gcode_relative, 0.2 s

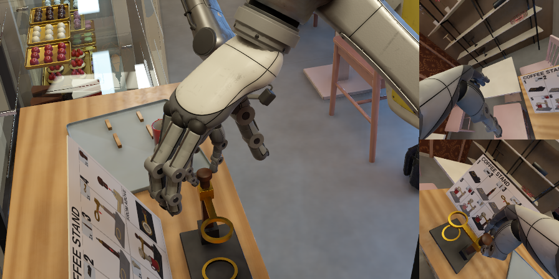R 475 -245 193, 0 0 -100, 100 -1 0, 33, tips 15 26 134, 25 75 135, 7 76 135, -11 43 71. L 663 93 506, 0 0 -100, -100 0 0, 104, tips 9 10 133, 25 -112 135, 7 -113 135, -11 -113 131. Base. Camera 922 519 899, -42 -69 -58, -83 56 -7

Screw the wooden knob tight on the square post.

T1 G91 G1 X0.3 Y0.1 Z-0.6 A-0.1 B0.3 C1.9 S24.2
T1 M100 (thumb) 0.7 2.3 0.0
T1 M100 (index) 0.0 -2.5 0.0
T1 M100 (middle) 0.0 -2.5 0.0
T2 G91 G1 X0.3 Y0.2 Z-0.2
